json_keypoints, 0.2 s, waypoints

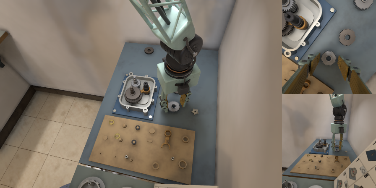R 601 -495 34, 0 0 -100, 50 -87 0, 65. Camera 213 -510 733, 50 20 -84, 23 -97 -10
{"arm": {"points": [601.3, -495.4, 153.7, 580.1, -458.4, 33.7, 622.6, -532.4, 33.7]}}

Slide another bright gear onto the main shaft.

{"arm": {"points": [601.6, -494.6, 151.6, 580.7, -457.8, 31.5, 623.0, -531.8, 31.7]}}
